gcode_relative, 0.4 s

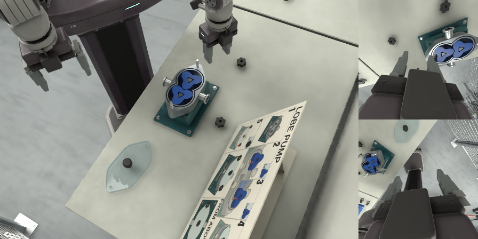R 318 -147 332, 0 0 -100, 0 -100 0, 94. L 293 260 171, 1 -1 -100, 14 -99 1, 52. Base. Camera 852 -23 943, -46 11 -88, 38 92 -8

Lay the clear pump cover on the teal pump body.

T1 G91 G1 X0.0 Y0.3 Z0.0
T2 G91 G1 X-18.2 Y51.6 Z-3.8 A0.0 B0.3 C14.3 S52.1
